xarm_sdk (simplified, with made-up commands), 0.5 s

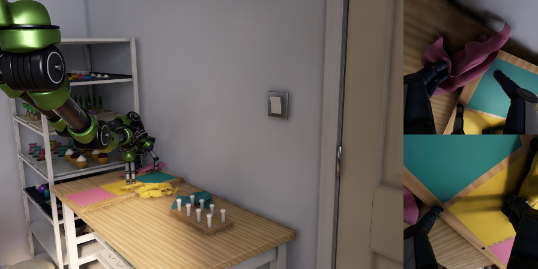R 568 273 811, 0 0 -100, -43 -90 0, 115, tips 0 -66 145, 12 68 145, -12 65 145. L 702 357 823, 7 2 -100, 37 -93 0, 85, tips 0 52 146, 12 -50 147, -12 -50 147. Base. Camera -204 -1303 1383, 59 78 -21, 80 -60 -3
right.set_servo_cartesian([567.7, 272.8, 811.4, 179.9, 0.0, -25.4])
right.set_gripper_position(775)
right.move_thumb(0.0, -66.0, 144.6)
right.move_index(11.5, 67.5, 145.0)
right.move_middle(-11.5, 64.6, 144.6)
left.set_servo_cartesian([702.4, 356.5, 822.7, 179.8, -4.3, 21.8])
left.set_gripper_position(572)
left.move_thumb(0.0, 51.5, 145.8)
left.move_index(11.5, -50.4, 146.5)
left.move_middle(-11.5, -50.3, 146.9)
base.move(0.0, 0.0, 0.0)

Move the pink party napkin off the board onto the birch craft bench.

right.set_servo_cartesian([563.8, 266.0, 787.4, 180.0, 0.1, -25.1])
right.set_gripper_position(670)
right.move_thumb(0.0, -62.9, 146.4)
right.move_index(11.5, 61.8, 147.3)
right.move_middle(-11.5, 62.0, 146.3)
left.set_servo_cartesian([703.1, 357.5, 812.0, 179.8, -4.1, 21.8])
left.set_gripper_position(573)
left.move_thumb(0.0, 51.8, 145.7)
left.move_index(11.5, -50.0, 146.5)
left.move_middle(-11.5, -50.7, 146.9)
base.move(0.0, -0.1, 0.0)
